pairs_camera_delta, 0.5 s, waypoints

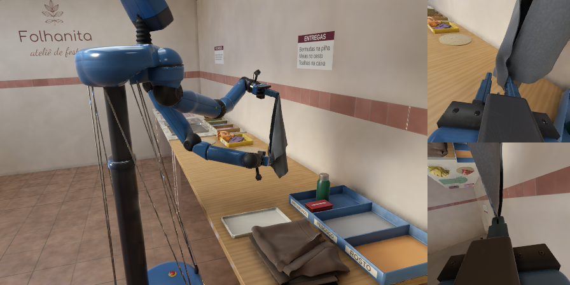R 320 -246 1560, 66 38 -65, 74 -22 63, 2. L 292 93 1634, 53 3 85, 84 12 -53, 32. Base. Camera 720, -4 -96 -28

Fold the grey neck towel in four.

R: position x=+0 y=+0 z=+0 grip=-2 | L: position x=+6 y=+1 z=-3 grip=-22 | base forward=+0 left=+0 turn_left=+0.0
